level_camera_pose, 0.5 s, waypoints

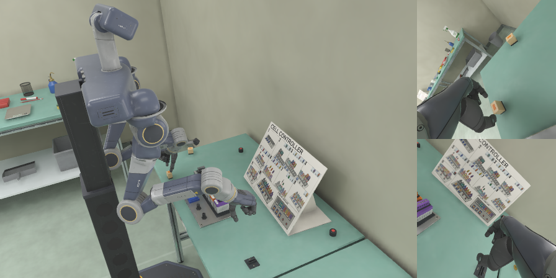R 43 843 939, 0 100 0, 89 0 46, 26, tips 15 19 124, 15 75 126, 6 43 74, -10 40 66, -21 39 60. L -281 923 1413, -23 97 -11, 42 -1 -91, 27, tips 15 -18 124, 15 -76 125, 6 -43 74, -10 -40 66, -21 -39 59. Base. Camera 986, -5 49 87, 100 9 0
R511711485500600500589500546026t500500500i500500500m500500500r500500500l500500500 L430731603477597489542499409027t500500500i500500500m500500500r500500500l500500500 B500500500

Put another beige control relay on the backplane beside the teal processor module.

L429739603477597488544500410027 B501500500
